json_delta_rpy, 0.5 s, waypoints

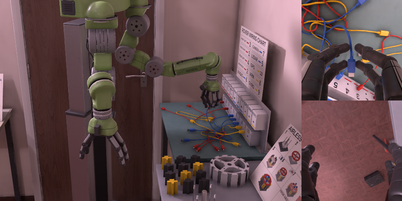R 297 -618 265, 0 0 -100, 100 7 0, 126, tips 18 -74 147, 18 74 147, -18 74 147, -18 -74 147. L 466 297 133, 1 1 -100, -89 45 0, 7, tips 18 12 147, 18 -11 147, -18 -15 147, -18 14 148. Base. Camera 847 -1629 918, -33 87 -37, 93 36 1

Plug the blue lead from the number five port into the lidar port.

{"right": {"position": {"x": -0.1, "y": 0.3, "z": 0.1}, "rotation": {"roll": 0.0, "pitch": -0.1, "yaw": 0.0}}, "left": {"position": {"x": 31.5, "y": -28.3, "z": 14.8}, "rotation": {"roll": 0.3, "pitch": -0.7, "yaw": -20.6}, "thumb": {"thumb_x": 0.0, "thumb_y": 0.1, "thumb_z": 0.0}, "index": {"index_x": 0.0, "index_y": -0.7, "index_z": -0.1}, "middle": {"middle_x": 0.0, "middle_y": 5.9, "middle_z": -1.8}, "ring": {"ring_x": 0.0, "ring_y": -6.3, "ring_z": -2.3}}, "base": {"forward": 0.1, "left": 0.1, "turn_left": 0.0}}
